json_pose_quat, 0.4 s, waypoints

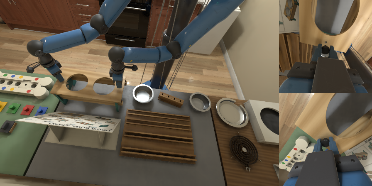R 596 -509 172, 0 1 -100, 27 96 0, 26. L 474 -157 199, 0 0 -100, -92 -40 0, 26. Base. Camera 843 95 833, -49 -16 -86, -43 90 8
{"right": {"position": [0.596, -0.509, 0.172], "rotation": [0.002, -0.138, -0.990, -0.003], "gripper": 0.026}, "left": {"position": [0.474, -0.157, 0.199], "rotation": [0.001, -0.835, 0.550, 0.001], "gripper": 0.026}, "base": [0.000, 0.000, 0.000]}

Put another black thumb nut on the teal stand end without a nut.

{"right": {"position": [0.597, -0.509, 0.172], "rotation": [0.001, -0.138, -0.990, -0.002], "gripper": 0.000}, "left": {"position": [0.477, -0.162, 0.184], "rotation": [0.001, -0.834, 0.551, 0.001], "gripper": 0.000}}
